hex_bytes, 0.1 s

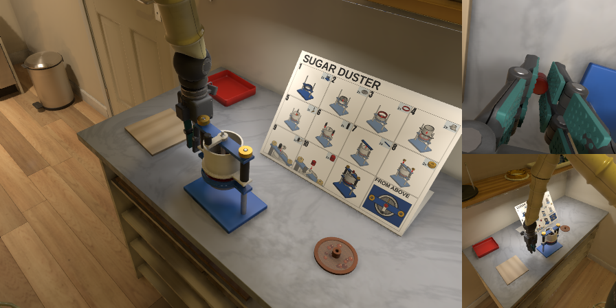R -88 610 763, 0 100 0, 64 0 -77, 13. Base. Camera 680, 0 65 76, 100 0 0

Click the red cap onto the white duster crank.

7FF80575B800800800ED9800800800
